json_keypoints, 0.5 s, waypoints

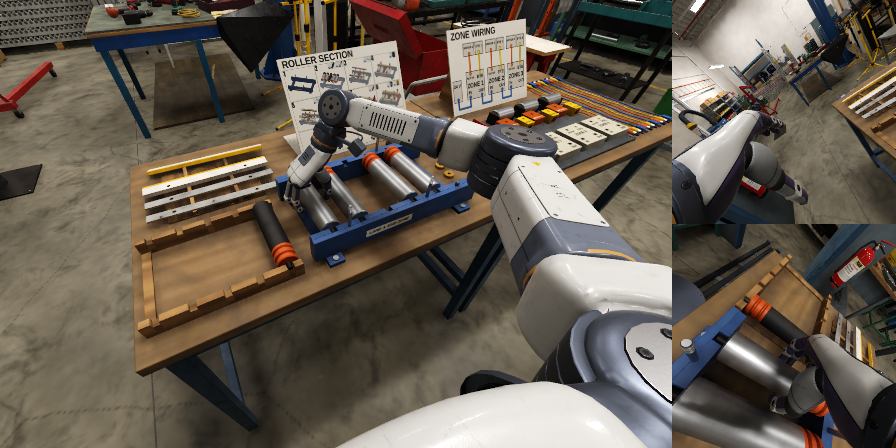R 610 -224 72, 1 -14 -99, 2 99 -14, 54, tips 15 13 124, 24 81 125, 6 81 126, -10 40 66, -21 39 59. L 441 395 374, 42 0 -91, -91 0 -42, 96, tips 15 12 123, 21 -106 124, 4 -106 125, -13 -107 122, -28 -104 102. Base. Camera 121 -36 538, 61 -31 -72, -45 -89 0
{"right": {"points": [609.1, -208.2, 191.1, 609.6, -260.9, 77.3, 610.8, -188.0, 67.3], "thumb": [14.6, 12.6, 124.0], "index": [23.8, 81.0, 125.2], "middle": [6.3, 81.5, 125.8], "ring": [-9.7, 40.2, 65.8], "little": [-21.2, 39.2, 59.3]}, "left": {"points": [390.5, 395.5, 482.7, 388.6, 395.5, 349.5, 493.8, 395.3, 398.5], "thumb": [15.0, 12.0, 123.1], "index": [21.1, -105.7, 124.2], "middle": [4.0, -106.2, 125.3], "ring": [-12.6, -106.9, 121.5], "little": [-28.2, -104.4, 102.2]}, "base": [0.0, 0.0, 0.000]}

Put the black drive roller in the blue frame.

{"right": {"points": [611.5, -202.6, 229.1, 611.2, -255.7, 115.4, 611.6, -183.1, 105.2], "thumb": [14.6, 12.8, 124.0], "index": [23.9, 81.0, 124.6], "middle": [6.3, 81.3, 125.8], "ring": [-9.8, 39.9, 65.6], "little": [-20.9, 39.1, 59.7]}, "left": {"points": [392.1, 394.5, 483.5, 388.1, 394.6, 350.3, 494.0, 394.5, 397.6]}, "base": [0.0, -0.5, 0.000]}
